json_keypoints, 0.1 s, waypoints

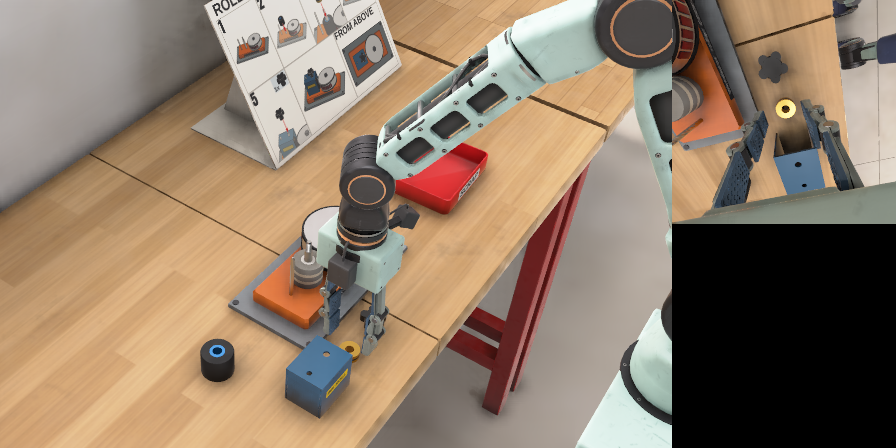R 436 127 913, 0 0 -100, -100 0 0, 51. Base. Camera 27 882 1890, 38 -64 -67, -83 -56 7
{"arm": {"points": [436.2, 127.3, 1032.7, 471.2, 127.4, 912.6, 400.6, 127.3, 912.8]}, "base": [0.0, 0.0, 0.000]}

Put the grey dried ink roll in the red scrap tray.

{"arm": {"points": [449.1, 124.9, 1074.6, 484.6, 125.5, 954.4, 412.4, 124.8, 954.7]}, "base": [-0.3, 0.3, -0.001]}
